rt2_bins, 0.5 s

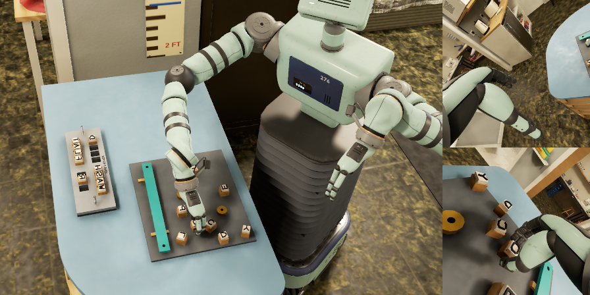R 624 -23 33, 0 0 -100, 47 88 0, 34, tips 13 16 105, 18 62 106, 4 63 105. L 484 284 336, 0 0 -100, -100 0 0, 81, tips 13 10 103, 18 -89 104, 3 -90 105. Base. Camera 1359 541 1308, -57 -39 -72, -63 77 8

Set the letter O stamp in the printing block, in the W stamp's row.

0 128 128 128 128 128 128 228 127 129 128 128 125 127 128 122 128 128 128 128 128 128 128 0 128 128 128 128 128 128 128 128 128 128 128 128
